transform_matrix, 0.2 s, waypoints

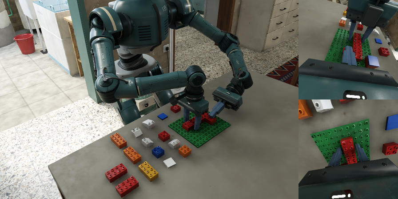R 484 -127 24, 0 0 -100, -100 2 0, 44. L 516 -43 40, -1 -92 -40, -100 1 -1, 0. Base. Camera 952 -687 626, -66 50 -56, 63 78 -4
right matrix: -0.024 -1.000 0.002 0.484 -1.000 0.024 -0.004 -0.127 0.004 -0.003 -1.000 0.024; gripper: 0.044
left matrix: -0.016 -1.000 -0.006 0.516 -0.402 0.012 -0.916 -0.043 0.916 -0.012 -0.402 0.040; gripper: 0.000
base: 0.000 0.000 0.000

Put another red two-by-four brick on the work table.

right matrix: -0.024 -1.000 0.001 0.482 -1.000 0.024 -0.004 -0.129 0.004 -0.001 -1.000 0.024; gripper: 0.001
left matrix: -0.008 -1.000 -0.010 0.515 -0.417 0.013 -0.909 -0.042 0.909 -0.003 -0.417 0.027
base: -0.001 0.000 0.000
